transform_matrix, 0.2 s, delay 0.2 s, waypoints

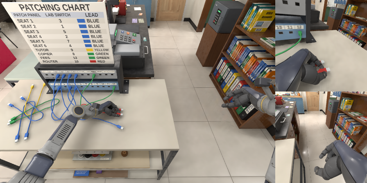R 459 -371 1058, 28 45 -85, 85 -53 0, 15, tips 15 25 124, 15 68 125, 6 43 74, -10 40 66, -22 39 59. L 544 115 838, -10 -70 -71, -99 15 0, 0, tips 17 -36 124, 16 -58 125, 6 -44 69, -10 -40 61, -21 -39 55. Base. Head 0 47. Camera 113 0 1493, 68 0 -73, 0 -100 0
right matrix: 0.451 0.846 0.283 0.459 0.716 -0.533 0.451 -0.371 0.533 0.000 -0.846 1.058; gripper: 0.015; thumb: 0.015 0.025 0.124; index: 0.015 0.068 0.125; middle: 0.006 0.043 0.074; ring: -0.010 0.040 0.066; little: -0.022 0.039 0.059
left matrix: -0.102 -0.989 -0.103 0.544 -0.701 0.145 -0.698 0.115 0.706 0.001 -0.708 0.838; gripper: 0.000; thumb: 0.017 -0.036 0.124; index: 0.016 -0.058 0.125; middle: 0.006 -0.044 0.069; ring: -0.010 -0.040 0.061; little: -0.021 -0.039 0.055
base: 0.000 0.000 0.000
head: -0.001 0.820

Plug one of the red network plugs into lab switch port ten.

right matrix: 0.455 0.843 0.288 0.458 0.713 -0.538 0.449 -0.371 0.533 0.001 -0.846 1.058; thumb: 0.016 0.025 0.124; index: 0.015 0.067 0.125; ring: -0.010 0.041 0.066; little: -0.021 0.039 0.059
left matrix: -0.102 -0.989 -0.103 0.544 -0.702 0.145 -0.698 0.115 0.705 0.001 -0.709 0.849; thumb: 0.017 -0.050 0.119; index: 0.018 -0.045 0.120; middle: 0.006 -0.044 0.064; ring: -0.009 -0.041 0.057; little: -0.021 -0.041 0.052
base: 0.000 0.000 -0.001
head: -0.004 0.819
